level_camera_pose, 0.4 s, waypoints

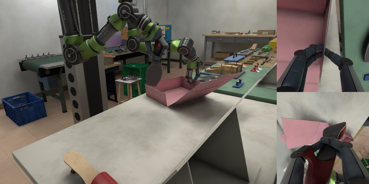R 91 145 854, 33 94 11, -83 23 51, 0, tips 0 -7 141, 12 2 141, -12 13 145. L 321 352 1118, 0 100 0, 86 0 51, 0, tips 0 7 144, 12 -6 146, -12 -6 146. Base. Camera 1213, -1 34 94, 100 4 0
R523536464533594511417523551000t500500500i500500500m500500500 L580588529500600500586500551000t500500500i500500500m500500500 B500500500

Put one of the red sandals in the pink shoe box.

R523536463533594511417524551000t500510495m500487495 L570588521500600500573500569000t500471480i500524486m500526485
